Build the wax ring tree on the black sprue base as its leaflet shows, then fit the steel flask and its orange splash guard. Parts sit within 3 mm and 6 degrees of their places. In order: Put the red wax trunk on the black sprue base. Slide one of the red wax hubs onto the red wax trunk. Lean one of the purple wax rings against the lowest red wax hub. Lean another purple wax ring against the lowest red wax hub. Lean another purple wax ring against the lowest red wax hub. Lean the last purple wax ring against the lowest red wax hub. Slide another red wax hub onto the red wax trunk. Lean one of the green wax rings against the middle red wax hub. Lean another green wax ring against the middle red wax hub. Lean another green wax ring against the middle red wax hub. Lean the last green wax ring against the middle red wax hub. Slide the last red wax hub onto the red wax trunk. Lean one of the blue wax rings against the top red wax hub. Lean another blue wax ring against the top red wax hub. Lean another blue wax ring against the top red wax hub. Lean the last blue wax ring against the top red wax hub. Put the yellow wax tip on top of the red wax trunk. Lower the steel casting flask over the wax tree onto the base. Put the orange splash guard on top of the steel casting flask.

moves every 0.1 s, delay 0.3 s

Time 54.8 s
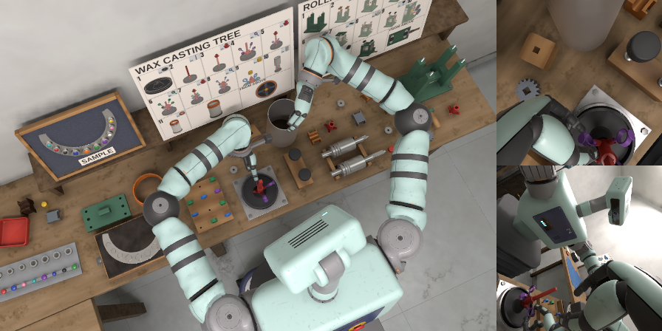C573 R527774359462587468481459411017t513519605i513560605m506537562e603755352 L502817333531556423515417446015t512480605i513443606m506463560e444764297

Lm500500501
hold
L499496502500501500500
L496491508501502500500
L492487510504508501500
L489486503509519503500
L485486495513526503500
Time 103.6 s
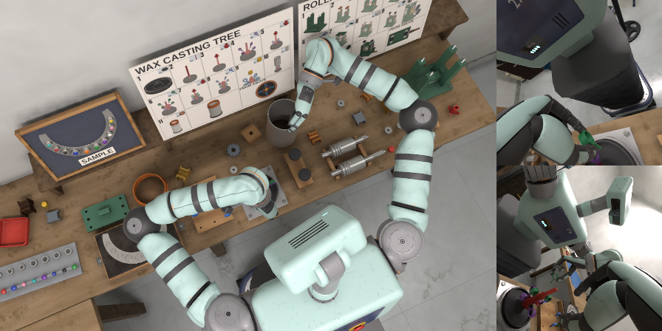C573 R527774359462586468481458411018t513519604i513560606m505537562e603748351 L509799307479591535432461561009t512477605i513448606m505463560e437765293

L497506505503505501500
hold
hold
hold
L500501499501502504500
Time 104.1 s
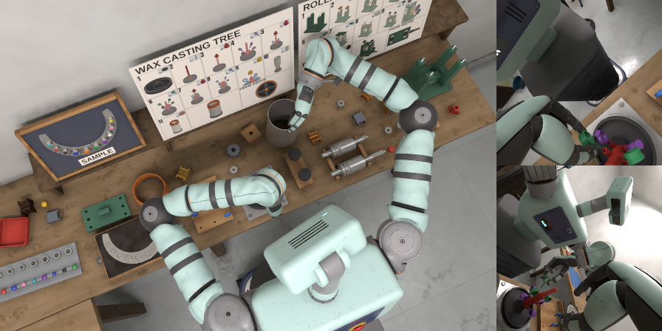C573 R527774359462587468481458411018t513519604i513560606m505537562e603748351 L511804313485585551452449571009t513478604i513448605m505463559e441771295

L500504500502504507500
L500504502501503505500
L499503503501501502500
L498504502502499501500
L499505502504497502500
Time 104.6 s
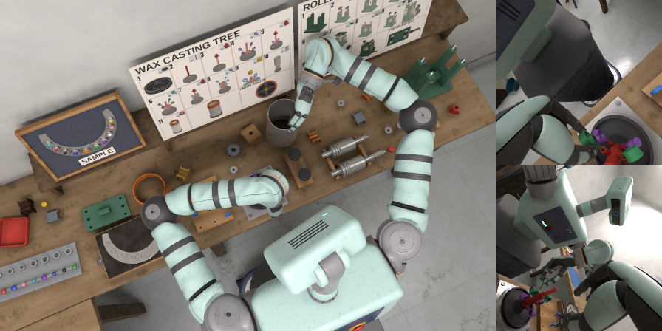C573 R527774359462586468481458411018t513519604i513560606m505537562e603748351 L511805314482583553458445572009t513478604i513448605m505463559e443769297

L500504501506497503500
L501502500505498503500
L500500499503499501500
L500499499
hold
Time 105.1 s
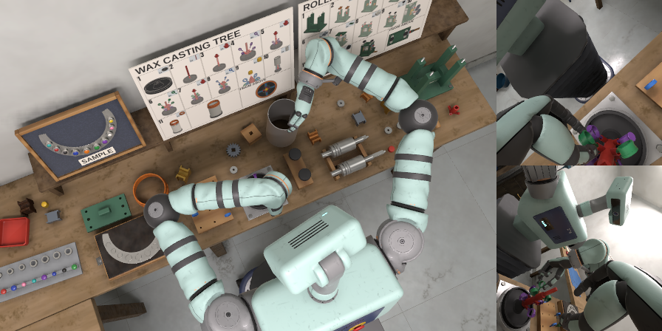C573 R527774359462586468481458411018t513519604i513560606m505537562e603748351 L511808316476578558458438566009t513478604i513448605m505463559e444769297

hold
hold
hold
hold
hold
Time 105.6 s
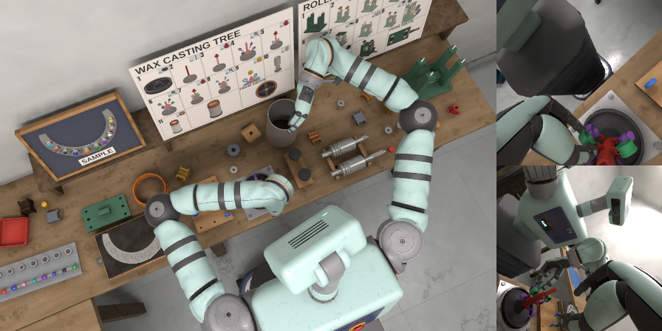C573 R527774359462586468481458411018t513519604i513560606m505537562e603748351 L511808316476577559458437565009t513478604i513448605m505463559e444770297

hold
hold
Lt500498500i500502500
Lt500499500i500501500
Lt500501500i500499500
Lt500502500i500499500
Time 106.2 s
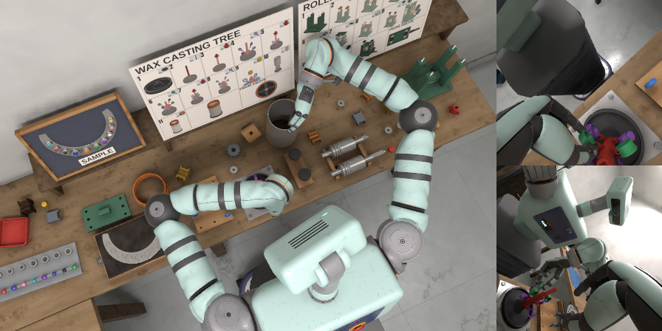C573 R527774359462586468481458411018t513519604i513560606m505537562e603748351 L511808316476577559458437565010t513478604i513448606m505463559e444770297

Lt500502500i500498500
Lt500503500i500497500
Lt500504500i500493500m500500501
Lt500502500m500500502
hold
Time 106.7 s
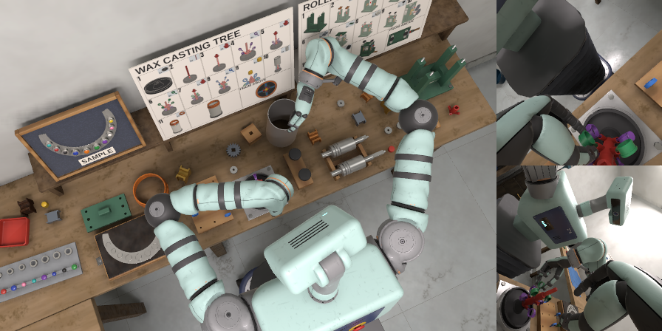C573 R527774359462586468481458411018t513519604i513560606m505537562e603748351 L511808316476577559458437565013t513480604i513446606m505463559e444770297

Lt500499500
L500496497500499500500m500500501
L502489491499497500500
L502482487496493498500m500500501
L494480487491483494500
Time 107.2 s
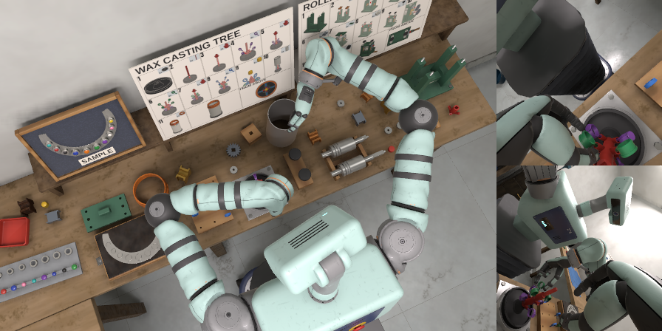C573 R527774359462586468481458411018t513519604i513560606m505537562e603748351 L511808316476577559458437565018t513482604i513440606m505463561e444769297

L482482490487475491500
L468488494486472489500e463503472
L456493498487472488500e455512461
L446497500489472487500e453516450
L440501502491472486500
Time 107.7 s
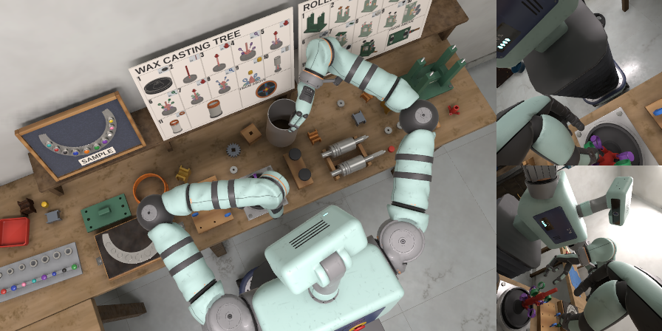C573 R527774359461586468481458411018t513519604i513560606m505537562e603748351 L504800309470589534430455555017t513481604i513439606m505463562e434763290

L438506504493473485500
L438510505494473484500
L441515506495472484500
L447518506497472484500
L457521506500473484500
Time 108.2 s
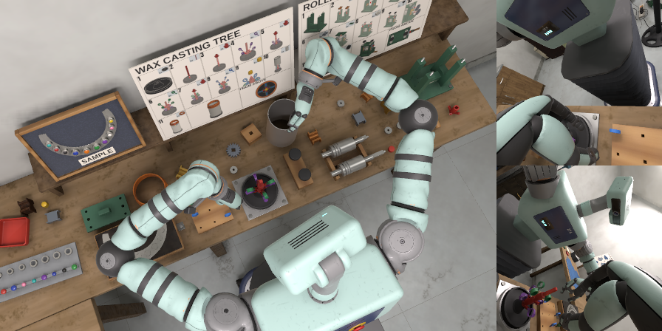C573 R527774359461587468481459411018t513519604i513560606m505537562e603747351 L472802310488599506402487515017t513481604i513439606m505463562e412771258

L468522505501474485500
L483521503502478488500
L494517501502484492500
L500509500502492496500
hold
